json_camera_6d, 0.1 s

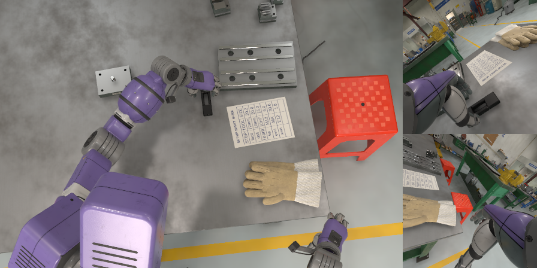R 348 286 1192, 1 25 97, 63 -76 19, 96, tips 15 -12 123, 21 106 124, 4 106 125, -13 107 122. L 8 -136 1381, 3 25 97, -99 11 0, 50, tips 15 -14 124, 21 -79 125, 4 -80 126, -12 -80 122. Camera 1371, -2 -25 -97
{"right": {"position": [0.348, 0.286, 1.192], "rotation": [-0.780, -0.604, 0.165, 0.626, -0.756, 0.193], "gripper": 0.096, "thumb": [0.015, -0.012, 0.123], "index": [0.021, 0.106, 0.124], "middle": [0.004, 0.106, 0.125], "ring": [-0.013, 0.107, 0.122]}, "left": {"position": [0.008, -0.136, 1.381], "rotation": [0.110, 0.962, -0.251, -0.994, 0.114, 0.001], "gripper": 0.050, "thumb": [0.015, -0.014, 0.124], "index": [0.021, -0.079, 0.125], "middle": [0.004, -0.080, 0.126], "ring": [-0.012, -0.080, 0.122]}}

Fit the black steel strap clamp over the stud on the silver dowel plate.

{"right": {"position": [0.348, 0.288, 1.198], "rotation": [-0.780, -0.604, 0.165, 0.626, -0.758, 0.183], "gripper": 0.096, "thumb": [0.015, -0.012, 0.123], "index": [0.021, 0.106, 0.124], "middle": [0.004, 0.106, 0.125], "ring": [-0.013, 0.107, 0.122]}, "left": {"position": [0.009, -0.136, 1.386], "rotation": [0.110, 0.963, -0.245, -0.993, 0.116, 0.009], "gripper": 0.050, "thumb": [0.015, -0.014, 0.124], "index": [0.021, -0.080, 0.125], "middle": [0.004, -0.080, 0.125], "ring": [-0.012, -0.080, 0.122]}}
